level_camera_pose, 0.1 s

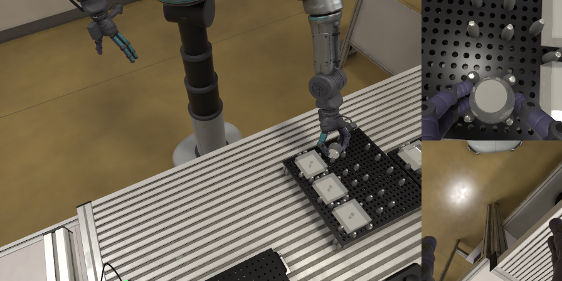R -273 422 592, 0 100 0, 93 0 -37, 83, tips 0 -50 96, 8 49 97, -8 49 97. L 245 617 410, 19 88 -43, -92 0 -40, 29, tips 0 20 96, 8 -20 97, -8 -19 97. Camera 679, -8 80 59, 100 10 0
R432606398500600500593500463083t500500500i500500500m500500500 L561654353519588457408500460029t500500500i500500500m500500500

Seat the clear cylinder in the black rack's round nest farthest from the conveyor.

L561654353519588457408500460034t500503500i500498500m500496500
